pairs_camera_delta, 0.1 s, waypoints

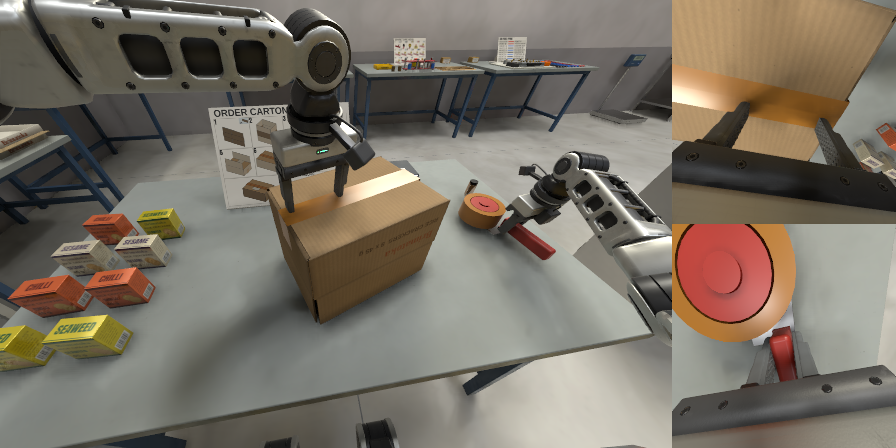R 477 11 620, -6 59 81, 95 -21 23, 22. L -37 -49 396, -7 62 78, -88 33 -34, 84. Base. Head -8 42. Camera 452, 0 -74 -67

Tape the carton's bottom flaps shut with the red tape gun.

R: position x=+0 y=+3 z=+3 rotation rx=+0.7 ry=-0.7 rz=-0.5 grip=-10 | L: position x=-31 y=+21 z=-14 rotation rx=-0.9 ry=+0.1 rz=+0.9 grip=+1 | base forward=+0 left=+0 turn_left=+0.0 | head pan=+0.7 tilt=-0.1
